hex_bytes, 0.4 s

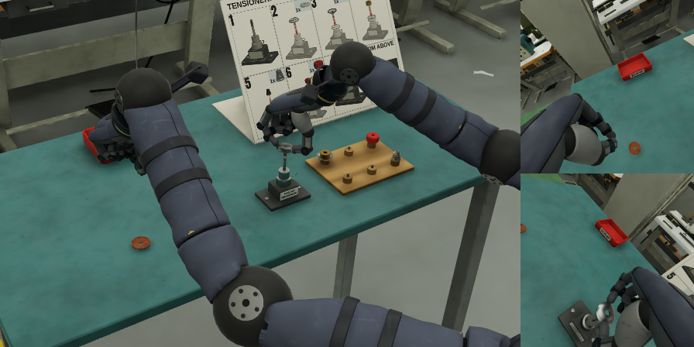R 61 746 1130, -5 100 -7, -83 0 56, 19, tips 16 20 107, 18 64 108, 6 44 68, -10 42 59, -22 40 54. L -175 669 960, 13 98 12, 67 1 -74, 0, tips 15 -40 124, 17 -51 126, 7 -44 68, -10 -41 61, -22 -40 55. Base. Camera 852, 1 58 82, 100 -3 0

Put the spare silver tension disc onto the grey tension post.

7F980385C800800800D6C800800800800800800800800800800800800800800800800800800800800800FF1800800800800800800800800800800800800800800800800800800
